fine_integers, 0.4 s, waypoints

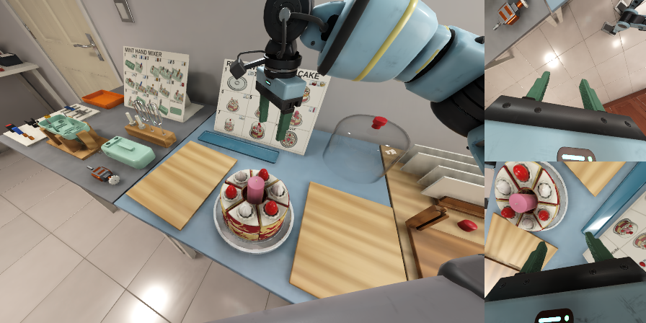R 540 -135 226, -1 1 -100, 97 25 0, 75. L 419 458 227, 0 0 -100, -97 -22 0, 58. Base. Camera 211 -13 456, 68 -10 -72, -15 -99 0
53994,-13541,22561,-19114,-24802,-57,7469,41893,45816,22712,24549,-19581,98,5812,0,0,0

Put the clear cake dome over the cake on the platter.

54028,-14099,22682,-19118,-24807,-68,7469,41895,45893,22674,24544,-19574,81,5812,-4,-247,153
